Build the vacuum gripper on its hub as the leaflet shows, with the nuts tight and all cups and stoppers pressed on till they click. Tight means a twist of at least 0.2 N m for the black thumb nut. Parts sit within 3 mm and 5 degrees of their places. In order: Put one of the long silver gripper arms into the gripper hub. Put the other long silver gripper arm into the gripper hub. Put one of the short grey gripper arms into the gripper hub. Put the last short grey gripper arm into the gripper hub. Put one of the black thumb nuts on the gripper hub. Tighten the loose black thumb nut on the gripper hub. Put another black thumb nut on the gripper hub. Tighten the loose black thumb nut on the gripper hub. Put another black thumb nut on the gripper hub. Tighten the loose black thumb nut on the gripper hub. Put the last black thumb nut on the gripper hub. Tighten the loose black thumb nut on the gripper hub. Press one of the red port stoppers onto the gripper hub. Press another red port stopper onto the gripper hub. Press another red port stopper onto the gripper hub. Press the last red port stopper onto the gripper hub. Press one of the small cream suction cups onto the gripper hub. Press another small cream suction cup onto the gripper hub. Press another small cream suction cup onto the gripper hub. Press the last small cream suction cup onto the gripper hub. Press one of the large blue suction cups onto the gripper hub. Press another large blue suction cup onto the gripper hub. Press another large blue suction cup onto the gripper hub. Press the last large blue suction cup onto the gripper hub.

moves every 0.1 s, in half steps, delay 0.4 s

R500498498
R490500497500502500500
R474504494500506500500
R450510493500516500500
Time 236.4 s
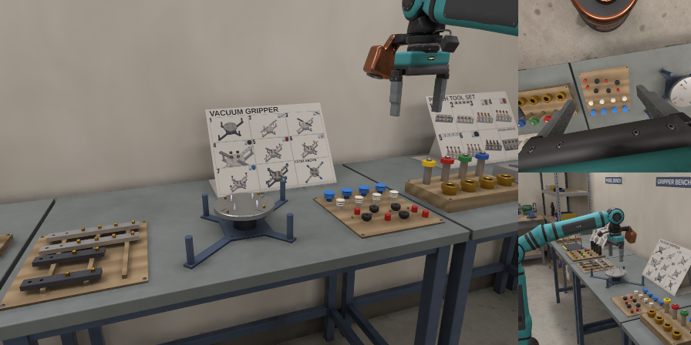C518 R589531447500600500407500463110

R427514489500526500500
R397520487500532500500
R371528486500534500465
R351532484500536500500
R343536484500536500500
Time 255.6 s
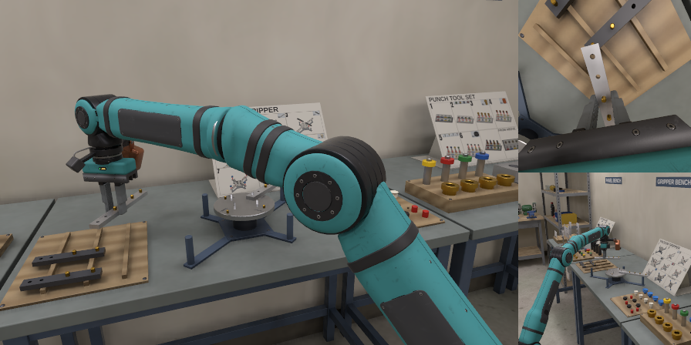C518 R414585444500600500402500521023

R593484484500388500500
R593484484500388500500
R593484484500388500500
R595486484500388500500
R595486484500388500500
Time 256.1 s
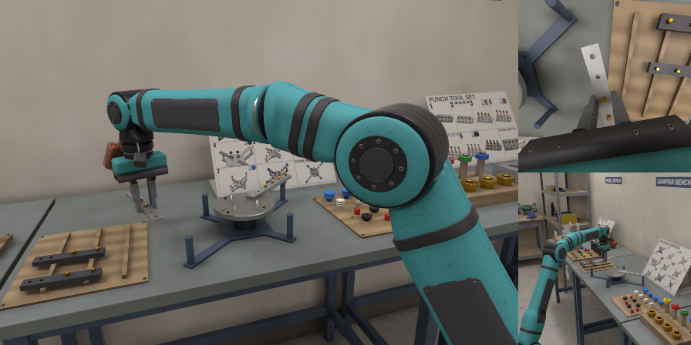C518 R435582441500600500422500438023

R593486484498388500500
R593486484498390500500
R591488486498390500500
R587488486500390500500
R577490487500394500500
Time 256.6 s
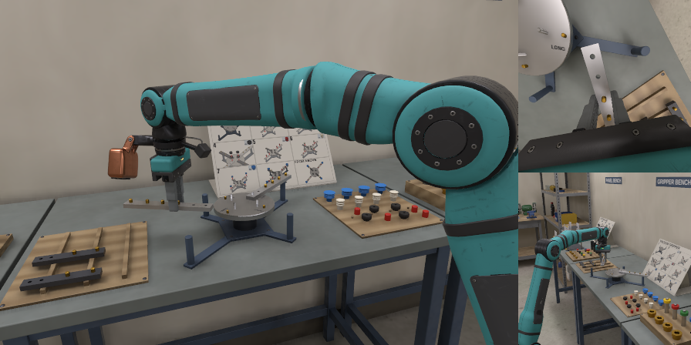C518 R454580438500600501491501400023

R565492488500404500500
R545502491500426500500
R526506494500448498500
R512508499500470498500
hold
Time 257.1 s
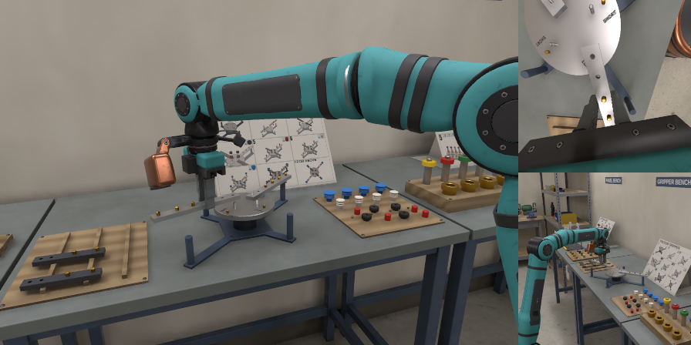C518 R471579436500600500563500423023

hold
R502496498
hold
hold
R502500498
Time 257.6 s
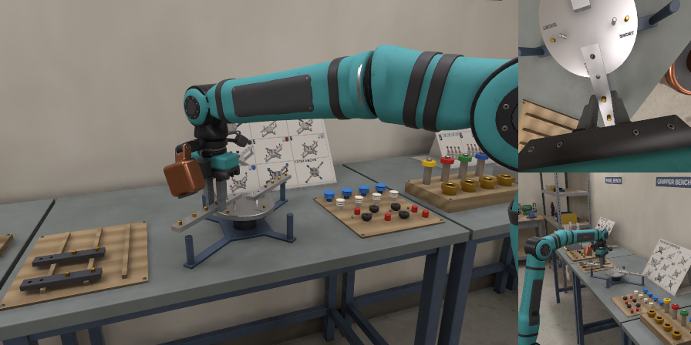C518 R475580435500600500584500445023

R502506496
R502510496
R502514498
R502518498
R502520500
R502520498
R504518498
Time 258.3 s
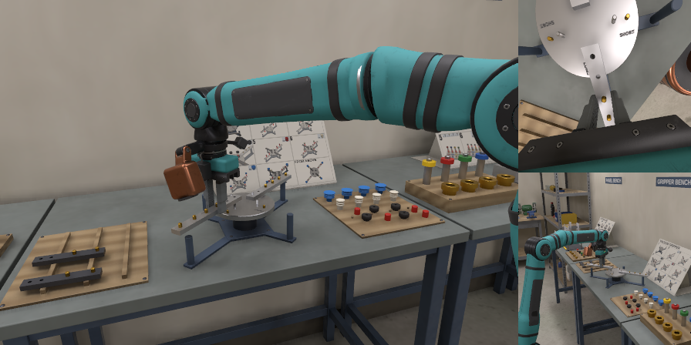C518 R475582435501600500584500445023

hold
hold
hold
R502498498500500500521
hold
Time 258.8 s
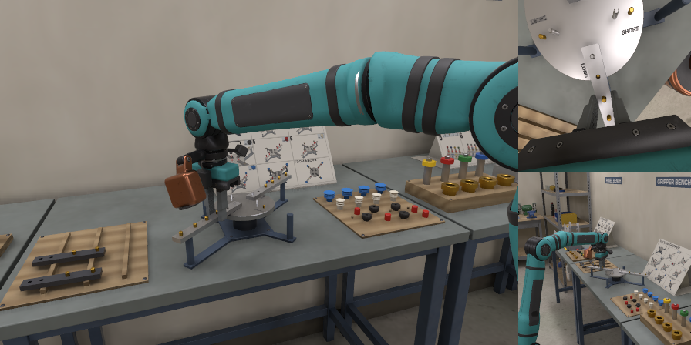C518 R475586435501600500584500445023

hold
R502498500
R502496500
R502488500
R502478498
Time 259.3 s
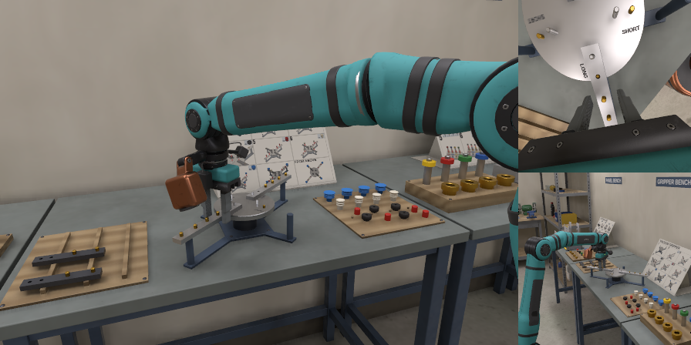C518 R475587435500600500584500445044

R498462498500508500500
R492450497500522500500
R472446492500550500500
R449448489500576502500
R429460483500594502500
R417470483500604500500
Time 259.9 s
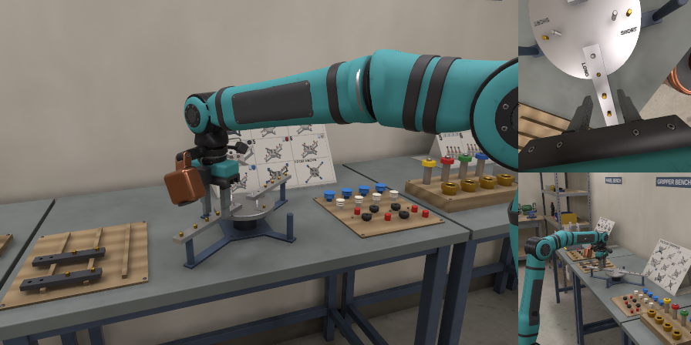C518 R475584435500600500583500445044

R413478482500608500500
R411482480500610500500
R411486480500610502500
R409490480502610502500
R409492480502610502500
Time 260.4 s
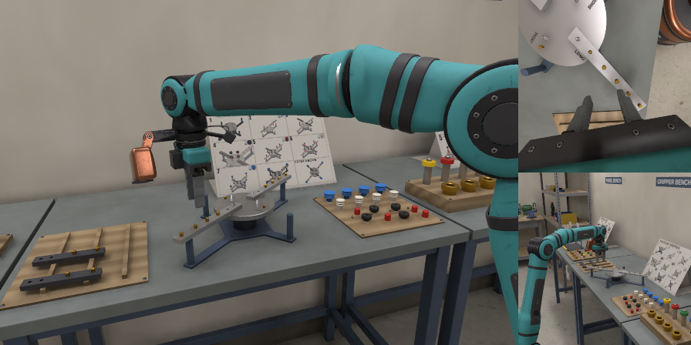C518 R463575432500600500539500408044

R409496480500610500500
R409496480500610500500
R409498480500610500500
R409500480502610500500
R409500480502610502500
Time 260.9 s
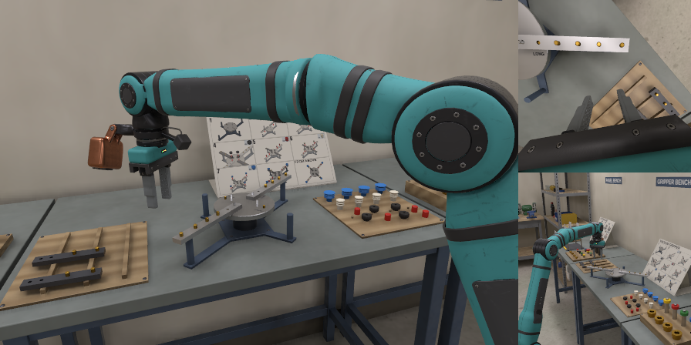C518 R444573428500600500462500408044

R409504480502610502500
R409508482500610502500
R411512480500610500500
R411518482500610500500
R415526483500610500500
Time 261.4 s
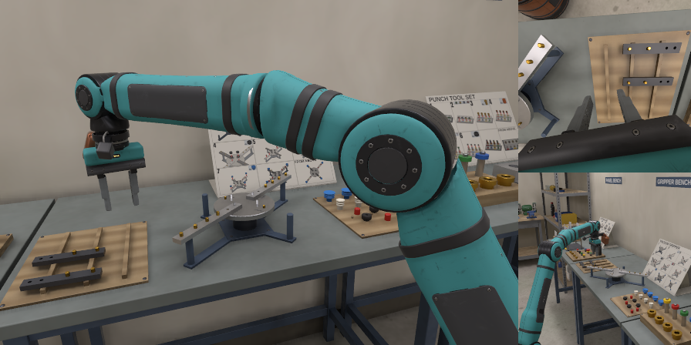C518 R424573424500600500408500462044

R419536483500610500500
R431548486500610500500
R443558486500610502500
R461560489500604502500
R478554493500594500500
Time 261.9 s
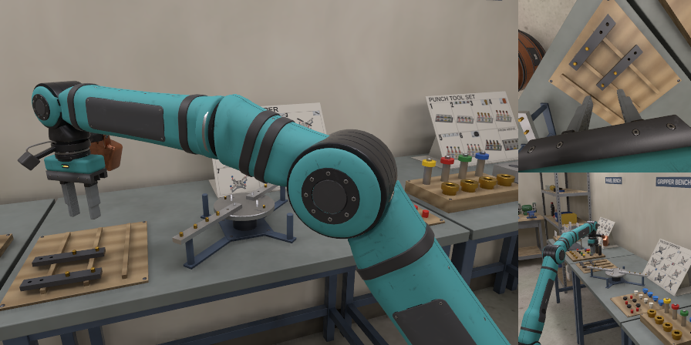C518 R406577421500600500408500539044

R490542497500574500500
R498530498500552500500
R500516498500530500500
hold
hold
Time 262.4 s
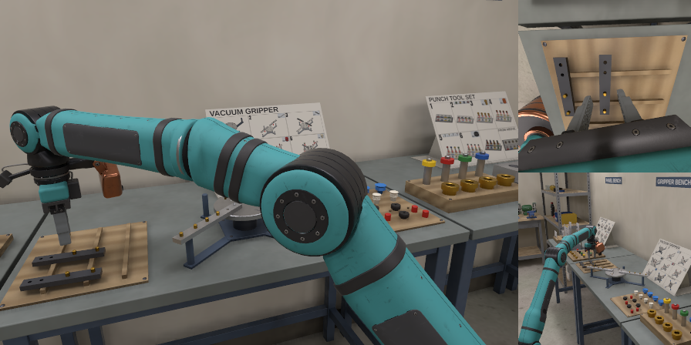C518 R396589418500600500458500591044

hold
hold
R504512500500500502500
R502526500
R502534500
R502532500
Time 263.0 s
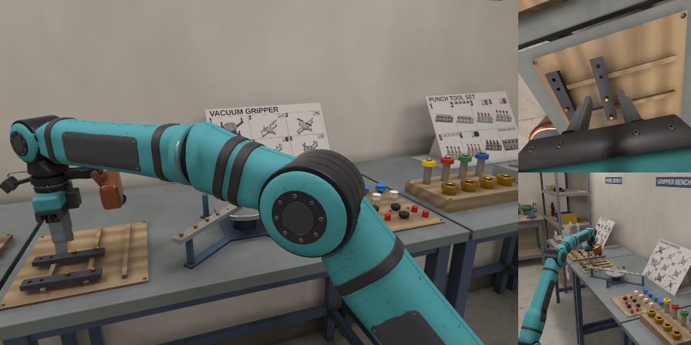C518 R395592418500600500475500597044

R502524500
R504516500
hold
hold
R502498498
